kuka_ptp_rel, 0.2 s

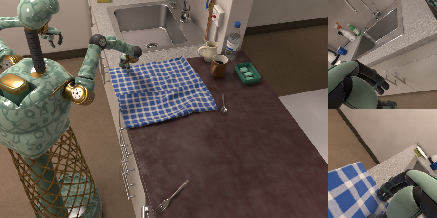R joints 133 -12 -27 91 -100 62 65, 454 -146 13, 1 2 -100, 56 83 2, 33, tips 12 16 104, 18 62 106, 3 62 106. L joints 147 70 64 134 93 75 -126, 344 192 103, 0 0 -100, -98 17 0, 22, tips 13 -22 105, 18 -57 106, 4 -57 106. Torso joints 683. Camera -709 -927 1173, 63 30 -72, 48 -88 5

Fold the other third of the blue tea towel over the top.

R: PTP_REL {A1 -0.08, A2 0.03, A3 -0.01, A4 -0.13, A5 -0.03, A6 0.02, A7 0.07}
R: GRIP(27.7)
R: SET_thumb({thumb_x 0.3, thumb_y 4.2, thumb_z -0.2})
R: SET_index({index_x 0.0, index_y -5.2, index_z -1.0})
R: SET_middle({middle_x 0.0, middle_y -5.1, middle_z -1.2})
L: PTP_REL {A1 -0.05, A2 -0.08, A3 -0.02, A4 -0.09, A5 -0.01, A6 -0.05, A7 -0.01}
L: GRIP(22.5)
